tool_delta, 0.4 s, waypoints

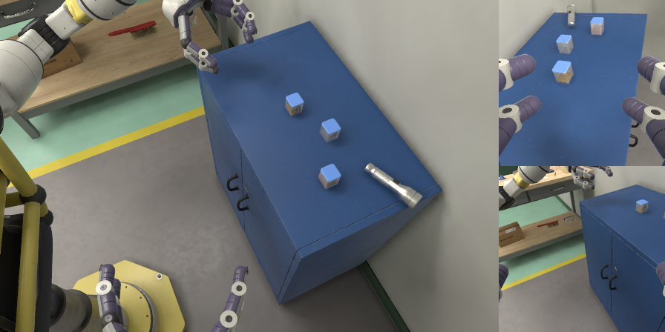R -136 696 128, -3 23 97, 99 10 1, 202, tips 29 -117 235, 29 116 235, -29 116 235, -29 -116 235. L -55 775 794, 68 37 -63, -71 15 -69, 123, tips 29 80 235, 29 -69 235, -29 -69 235, -29 69 235. Camera 951, 0 88 47, 100 0 0

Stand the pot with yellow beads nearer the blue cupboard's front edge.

R500500499500500500500 L499478533494493499467t500484500i500519500m500519500r500481500
